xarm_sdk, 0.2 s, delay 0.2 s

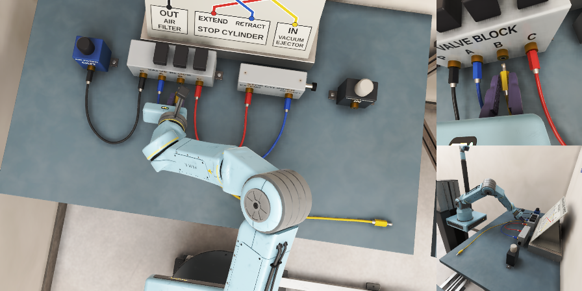R 646 195 45, 79 1 -61, 0 -100 -1, 14. Camera 389 55 1105, 14 2 -99, 14 -99 0
arm.set_servo_cartesian([646.5, 195.5, 44.5, -179.2, -52.3, -0.5])
arm.set_gripper_position(167)

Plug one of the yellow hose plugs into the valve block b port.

arm.set_servo_cartesian([654.9, 195.3, 43.5, -179.3, -51.8, 0.1])
arm.set_gripper_position(3)
